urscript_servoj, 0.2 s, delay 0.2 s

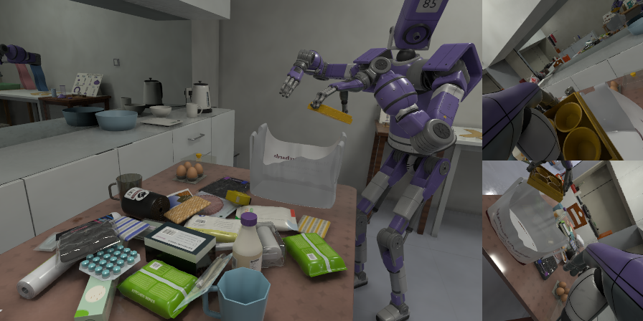R joints 82 85 -45 127 84 -56 -18, 467 -279 334, 38 -17 -91, 58 81 9, 96, tips 15 -12 123, 21 106 124, 4 106 125, -13 107 122. L joints 68 27 -35 133 20 -100 41, 507 79 314, 33 -6 -94, -93 16 -34, 96, tips 15 21 119, 22 -112 122, 4 -110 124, -12 -110 121. Torso joints 446. Base. Camera 1212 947 465, -37 -87 -31, -92 38 4
servoj([1.4368, 1.4841, -0.7795, 2.2083, 1.4732, -0.9700, -0.3137]) # right
rq_move(0) # right
set_thumb([0.015, -0.012, 0.123]) # right
set_index([0.021, 0.106, 0.124]) # right
set_middle([0.004, 0.106, 0.125]) # right
set_ring([-0.013, 0.107, 0.122]) # right
servoj([1.1903, 0.4647, -0.6041, 2.3138, 0.3524, -1.7459, 0.7124]) # left
rq_move(0) # left
set_thumb([0.015, 0.021, 0.119]) # left
set_index([0.022, -0.112, 0.122]) # left
set_middle([0.004, -0.110, 0.124]) # left
set_ring([-0.012, -0.110, 0.121]) # left
set_torso([0.446])
set_base([0.000, 0.000, 0.0000])

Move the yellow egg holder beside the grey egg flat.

servoj([1.4360, 1.4847, -0.7799, 2.2075, 1.4742, -0.9679, -0.3147]) # right
servoj([1.1913, 0.4641, -0.6044, 2.3131, 0.3525, -1.7469, 0.7124]) # left
set_thumb([0.012, 0.009, 0.122]) # left
set_index([0.022, -0.102, 0.125]) # left
set_middle([0.005, -0.104, 0.125]) # left
set_ring([-0.012, -0.103, 0.123]) # left
set_base([-0.001, -0.047, 0.0469])
